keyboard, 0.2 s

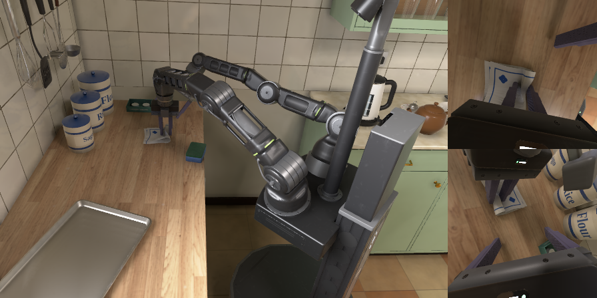R -216 762 1378, -57 79 -23, -82 -56 10, 110. L -206 808 1250, -2 100 3, 100 2 8, 25. Camera 824, 3 58 82, 100 -5 0

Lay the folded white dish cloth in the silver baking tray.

L> a5 x9
